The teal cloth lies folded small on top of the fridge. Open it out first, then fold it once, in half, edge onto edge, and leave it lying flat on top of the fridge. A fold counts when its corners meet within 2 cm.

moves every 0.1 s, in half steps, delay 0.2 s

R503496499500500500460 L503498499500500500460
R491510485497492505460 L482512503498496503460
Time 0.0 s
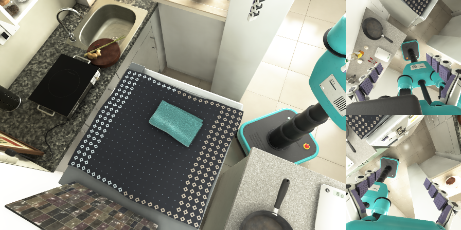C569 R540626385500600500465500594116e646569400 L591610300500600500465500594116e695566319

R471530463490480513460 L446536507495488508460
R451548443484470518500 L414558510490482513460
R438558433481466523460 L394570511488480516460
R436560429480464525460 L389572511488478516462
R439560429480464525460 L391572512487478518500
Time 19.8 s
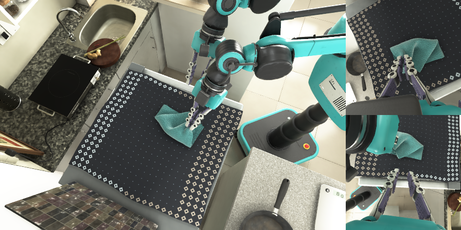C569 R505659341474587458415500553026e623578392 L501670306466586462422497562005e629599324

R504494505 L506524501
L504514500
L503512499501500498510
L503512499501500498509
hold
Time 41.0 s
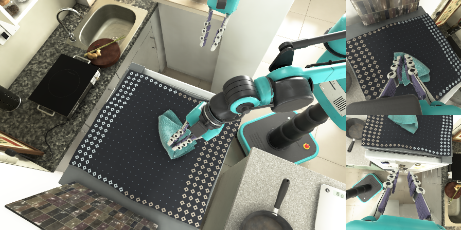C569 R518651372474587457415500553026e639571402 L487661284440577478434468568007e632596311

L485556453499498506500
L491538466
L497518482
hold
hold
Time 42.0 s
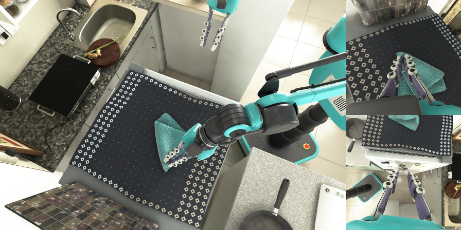C569 R518651372474587457415500553026e639571402 L484671276437574477435467568007e628602308

R488514379 L503494495487536501500
R488514379 L503494495487538501500
R489514382500498500500 L504494498487538501500
R489514382 L504494498487538501500
R489514382499498502500 L503494499487538501500
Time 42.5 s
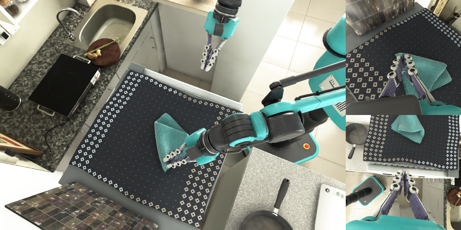C569 R514655349475587457414500552003e634573397 L484671276432572486453473584007e629600306

R488514379499498502500 L501494498486536500500
R488514379499498502500 L502496497486536500500
R488514384 L503496499487536501500
R486518390500498500500 L503496499487536501500
R485522399 L503496499489532503500
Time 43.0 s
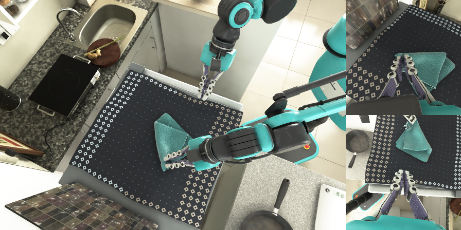C569 R511658325475587457414500551003e626578389 L484671275430571497477482596007e630600303

R483530407 L503496499491524504500
R480534415 L503496499493520503500
R477536420 L502496501493518503500
R478536422 L502496501492518502500
R479536428 L502496501493516503500
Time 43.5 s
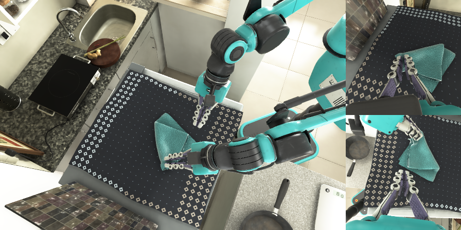C569 R506666302476587457413500550003e616588377 L484671275429570506498489599007e630602300

R486526447 L503496499494512501500
hold
hold
hold
hold
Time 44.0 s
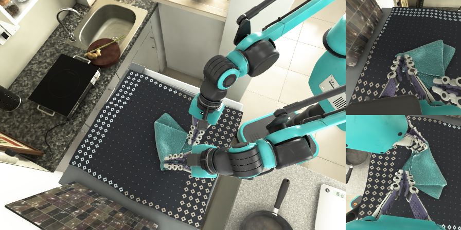C569 R502671292475587457413500550003e611594371 L484671274429570510506493600007e630602299

hold
hold
hold
R499496502 L501498503
R501496503
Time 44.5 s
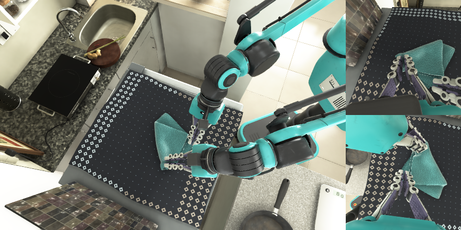C569 R503671292475587457413500550003e611594371 L484671274429570509506493600007e630602299

hold
hold
hold
R499508497
R499520494
R496528491
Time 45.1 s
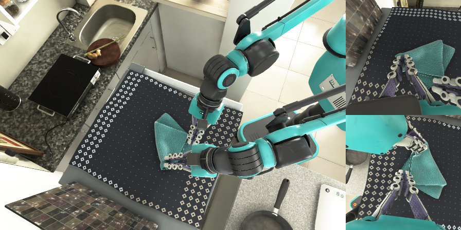C569 R502671292475587457413500550003e610595371 L484671275429570509506493600007e629602299

R496530491
R498520492
hold
hold
R503496502
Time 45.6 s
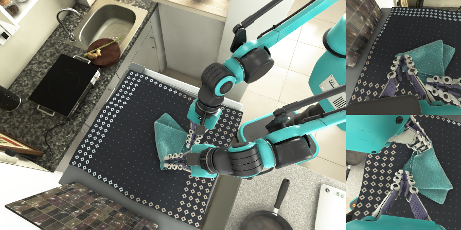C569 R501677290475587457413500550003e608598370 L483671275429570509506493600007e629602299

hold
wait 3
R503500502
R503506502
R503510502
R502512501
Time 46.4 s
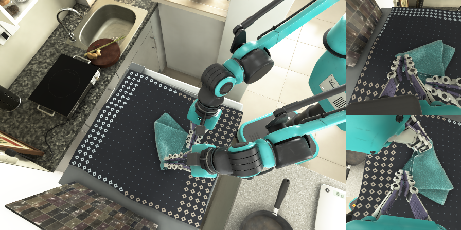C569 R501677290475587457413500550003e608598369 L484671275429570509506493600007e629602299

R502512501
R502496501
R502496501
hold
hold
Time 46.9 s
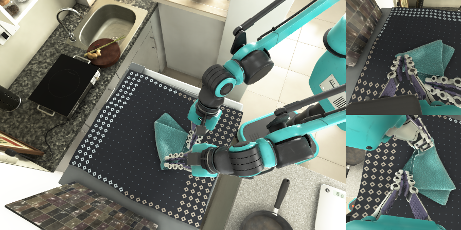C569 R501678290475587457413500550003e608598369 L484671275429569509506493600007e629603299

hold
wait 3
L497498493499500502500
R502500501 L491500485498500503500
L486502477497498505500
L484504476497498508500
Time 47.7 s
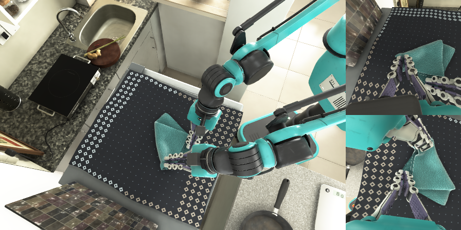C569 R501678290475587457413500550003e608598369 L483671275429569509506493600007e629603299

L484504476497498508500
L484502476497500508500
L483502475496500507500
L484502476496498507500
L489502484
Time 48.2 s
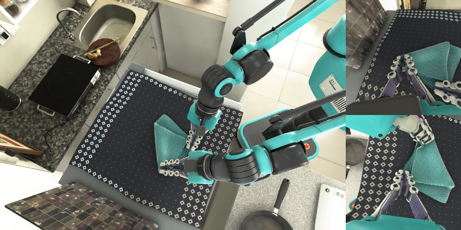C569 R501678290475587457413500550003e608598369 L480672269425566508505495600007e627607296

hold
L499498497
hold
hold
hold
L503494502
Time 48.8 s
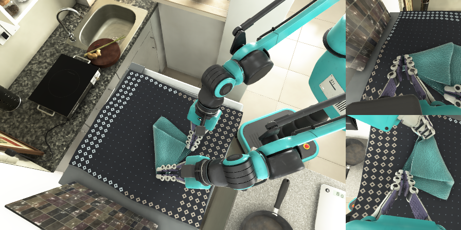C569 R501678290475587457413500550003e608598369 L478673266424564506505496600007e626609296

L506492506500500500525
hold
L503492502
L502488497
L504478490
L508456484
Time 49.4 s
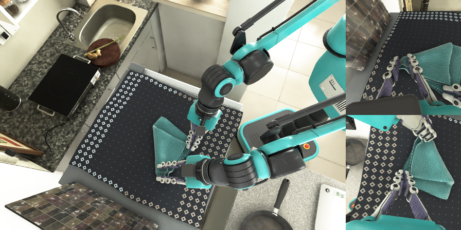C569 R501678290475587457413500550003e608598369 L478672267424564506505496600032e626608296

L514436481500500500494
L529428483501498498500
R503498502 L545434488500494496500
R505490503 L570454494499488490500
R506480506500500500523 L589472501499482483500
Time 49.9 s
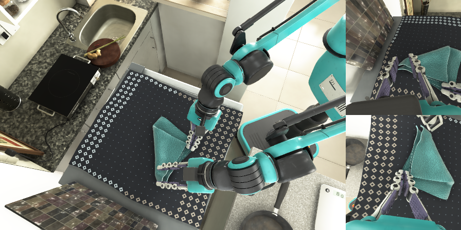C569 R501678290475587457413500550003e608598369 L481663263424565506504496600026e630603295

R507466511 L608486509500478477500
R508460517499502502500 L616492514500476474500
R506464525499516502500 L620496516500474474500
R501474529499530502500 L620498516498474473500
R496484533500542500500 L620498516499474471500
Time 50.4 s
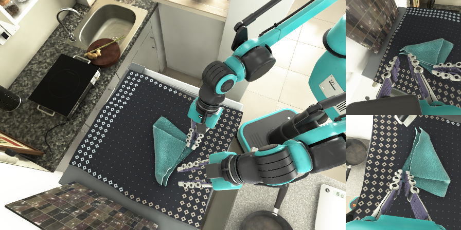C569 R502674291475587457413500550014e609596370 L497658263432573497492496600026e641590300

R493490531500544500500 L615498513500476474500
R495494523500532500500 L582498509500484481500
L545500504
R501496506 L515498502
hold
